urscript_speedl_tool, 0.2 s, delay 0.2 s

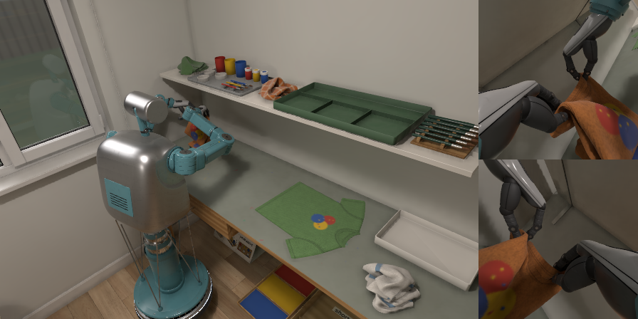R -280 819 1835, 18 87 46, 32 -50 81, 0, tips 12 45 122, 22 53 125, 5 57 127. L -375 820 1912, 43 90 9, -88 44 -19, 0, tips 21 -45 121, 23 -61 126, 5 -58 125. Base. Camera 1875, -5 52 85, 100 9 0

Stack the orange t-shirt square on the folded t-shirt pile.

speedl(in_tool([0.000, 0.000, 0.000, 0.00, 0.00, 0.00]), a=5) # right
rq_move(255) # right
set_thumb([0.000, 0.000, 0.000]) # right
set_index([0.000, 0.000, 0.000]) # right
set_middle([0.000, 0.000, 0.000]) # right
speedl(in_tool([0.000, 0.000, 0.000, 0.00, 0.00, 0.00]), a=5) # left
rq_move(255) # left
set_thumb([0.000, 0.000, 0.000]) # left
set_index([0.000, 0.000, 0.000]) # left
set_middle([0.000, 0.000, 0.000]) # left
set_base([0.000, 0.000, 0.00])
